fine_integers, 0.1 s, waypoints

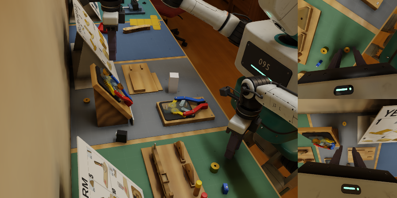R 562 -305 204, 0 0 -100, -31 -95 0, 40. L 282 114 24, 0 0 -100, -88 -48 0, 44. Base. Camera 780 531 700, -31 -71 -64, -93 37 5
56234,-30536,20427,31012,-5002,67,3978,28236,11393,2368,-26992,16005,-34,4355,0,0,0

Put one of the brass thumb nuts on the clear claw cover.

56235,-30528,20428,31036,-4864,-26,3978,28269,11387,1635,-26956,16070,-64,4355,32,8,5
